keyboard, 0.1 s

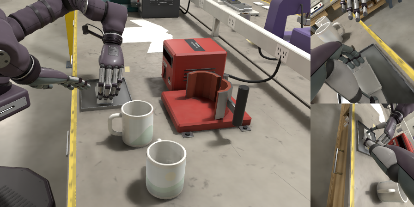R -235 412 629, 19 98 -4, 25 -1 97, 32, tips 61 118 83, 27 159 110, 4 170 116, -18 162 111, -41 136 96. L -161 465 888, -16 98 -6, -15 4 99, 85, tips 15 8 139, 21 -92 140, 4 -92 140, -12 -92 136, -28 -94 121. Camera 1366, 1 50 87, 100 -3 0

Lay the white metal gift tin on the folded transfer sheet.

L> r2 x2
